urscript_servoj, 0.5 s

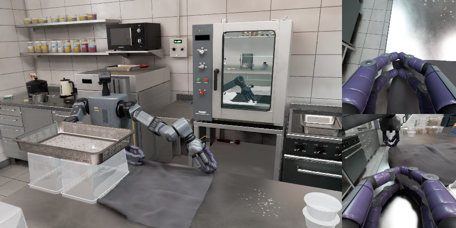R joints 79 -23 -86 59 95 -18 71, 548 590 33, 5 96 -26, 100 -5 0, 0, tips 22 -3 176, 22 9 177, -22 13 177, -22 -5 176. L joints 64 63 -27 41 22 -86 147, 517 987 32, -4 58 -82, 100 7 1, 0, tips 22 6 178, 22 -8 178, -22 -11 177, -22 6 177. Torso joints 464. Camera 1787 1348 705, -88 -40 -27, -41 91 -3
servoj([1.3818, -0.3968, -1.5009, 1.0317, 1.6665, -0.3147, 1.2389]) # right
rq_move(255) # right
set_thumb([0.022, -0.003, 0.176]) # right
set_index([0.022, 0.009, 0.177]) # right
set_middle([-0.022, 0.013, 0.177]) # right
set_ring([-0.022, -0.005, 0.176]) # right
servoj([1.1208, 1.1028, -0.4790, 0.7142, 0.3826, -1.5007, 2.5719]) # left
rq_move(255) # left
set_thumb([0.022, 0.006, 0.178]) # left
set_index([0.022, -0.008, 0.178]) # left
set_middle([-0.022, -0.011, 0.177]) # left
set_ring([-0.022, 0.006, 0.177]) # left
set_torso([0.464])

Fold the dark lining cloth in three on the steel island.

servoj([1.3781, -0.4022, -1.4968, 1.0218, 1.6721, -0.3212, 1.2299]) # right
set_thumb([0.022, 0.026, 0.157]) # right
set_index([0.022, -0.034, 0.149]) # right
set_middle([-0.022, -0.031, 0.149]) # right
set_ring([-0.022, 0.035, 0.148]) # right
servoj([1.1272, 1.0962, -0.4870, 0.6961, 0.3802, -1.4902, 2.5702]) # left
set_thumb([0.022, -0.027, 0.157]) # left
set_index([0.022, 0.038, 0.147]) # left
set_middle([-0.022, 0.031, 0.150]) # left
set_ring([-0.022, -0.036, 0.148]) # left
